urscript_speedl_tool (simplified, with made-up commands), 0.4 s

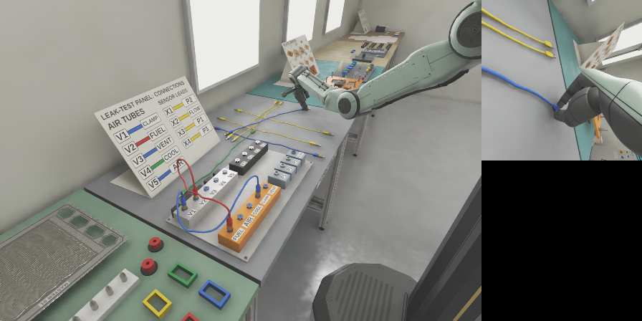R 333 540 1347, 46 88 8, -10 -3 99, 0, tips 19 42 149, 22 67 151, 8 53 79, -13 50 70. Base. Camera 1410, -1 55 84, 100 2 0

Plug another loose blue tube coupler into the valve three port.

speedl(in_tool([-0.098, -0.142, 0.048, 0.28, -0.01, 0.55]), a=5)
rq_move(254)
set_thumb([0.000, 0.000, 0.000])
set_index([0.000, 0.000, 0.000])
set_middle([0.000, 0.000, 0.000])
set_ring([0.000, 0.000, 0.000])
set_base([0.000, 0.000, 0.000])
